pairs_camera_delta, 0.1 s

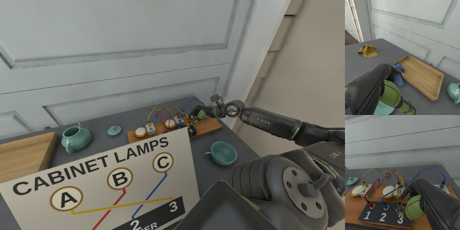R 91 29 635, -68 65 34, -22 -62 75, 10, tips 15 29 124, 15 64 126, 7 43 74, -10 41 65, -22 39 59. L -600 222 199, 14 11 98, 98 11 -15, 64, tips 15 7 124, 15 -100 125, 6 -43 74, -10 -40 66, -21 -39 59. Base. Head -40 40. Camera 523, 0 -77 -64

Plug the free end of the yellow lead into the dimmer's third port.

R: position x=-2 y=+1 z=+1 grip=-7 thumb thumb_x=+1 thumb_y=+5 thumb_z=-1 index index_x=+1 index_y=-5 index_z=-1 middle middle_x=-1 middle_y=+0 middle_z=+0 ring ring_x=+0 ring_y=+0 ring_z=+0 little little_x=+1 little_y=+0 little_z=+0 | L: position x=+0 y=+0 z=+0 rotation rx=-0.1 ry=+0.0 rz=+0.0 grip=-1 thumb thumb_x=-1 thumb_y=+0 thumb_z=+0 index index_x=+0 index_y=-1 index_z=+0 middle middle_x=+0 middle_y=+0 middle_z=+0 ring ring_x=+0 ring_y=+0 ring_z=+0 little little_x=+0 little_y=+0 little_z=+0 | base forward=+0 left=+0 turn_left=+0.0
